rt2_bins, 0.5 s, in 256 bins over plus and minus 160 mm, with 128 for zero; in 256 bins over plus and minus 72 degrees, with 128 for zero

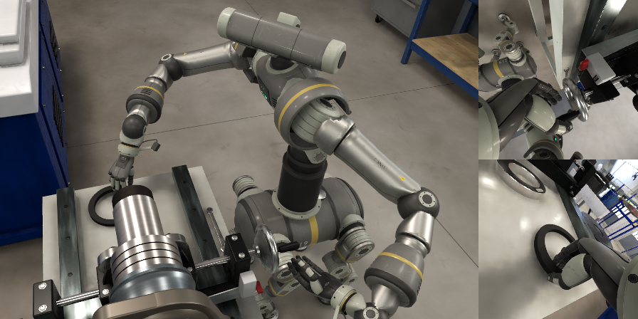R 663 -14 21, 1 2 -100, 64 77 3, 12, tips 14 26 104, 19 50 106, 4 50 106, -11 53 102, -24 45 92. L 322 485 169, 45 -77 45, 0 50 87, 42, tips 13 -12 105, 18 -67 105, 3 -67 105, -10 -67 102, -23 -69 92. Camera 679 948 1006, -28 -68 -68, -94 33 6

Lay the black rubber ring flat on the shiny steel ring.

0 114 162 188 141 117 127 255 127 127 128 128 126 127 128 127 128 128 128 128 128 128 128 128 128 128 128 128 128 122 128 128 128 128 128 128 128 128 128 128 128 128 128 128 128
